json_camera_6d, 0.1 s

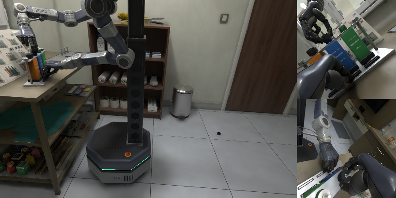R -691 -296 1093, -5 89 45, 60 38 -70, 28, tips 15 26 124, 24 69 125, 6 70 125, -10 43 56, -22 42 51. L -637 -156 1155, -62 70 36, 79 55 28, 0, tips 11 -48 121, 21 -47 125, 4 -53 127, -12 -47 121, -28 -49 110. Base. Camera 1199, 5 -89 -45
{"right": {"position": [-0.691, -0.296, 1.093], "rotation": [0.799, -0.232, 0.554, 0.599, 0.384, -0.703], "gripper": 0.028, "thumb": [0.015, 0.026, 0.124], "index": [0.024, 0.069, 0.125], "middle": [0.006, 0.070, 0.125], "ring": [-0.010, 0.043, 0.056], "little": [-0.022, 0.042, 0.051]}, "left": {"position": [-0.637, -0.156, 1.155], "rotation": [-0.004, -0.453, 0.891, 0.788, 0.548, 0.282], "gripper": 0.000, "thumb": [0.011, -0.048, 0.121], "index": [0.021, -0.047, 0.125], "middle": [0.004, -0.053, 0.127], "ring": [-0.012, -0.047, 0.121], "little": [-0.028, -0.049, 0.110]}, "base": [0.000, 0.000, 0.000]}

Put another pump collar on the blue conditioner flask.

{"right": {"position": [-0.691, -0.295, 1.094], "rotation": [0.799, -0.233, 0.554, 0.599, 0.384, -0.702], "gripper": 0.013, "thumb": [0.016, 0.038, 0.121], "index": [0.023, 0.063, 0.124], "middle": [0.006, 0.063, 0.123], "ring": [-0.010, 0.043, 0.056], "little": [-0.021, 0.041, 0.051]}, "left": {"position": [-0.637, -0.152, 1.156], "rotation": [-0.004, -0.452, 0.892, 0.791, 0.544, 0.279], "gripper": 0.000, "thumb": [0.016, -0.047, 0.122], "index": [0.021, -0.043, 0.124], "middle": [0.004, -0.047, 0.124], "ring": [-0.012, -0.047, 0.121], "little": [-0.028, -0.049, 0.110]}, "base": [0.000, 0.000, 0.000]}
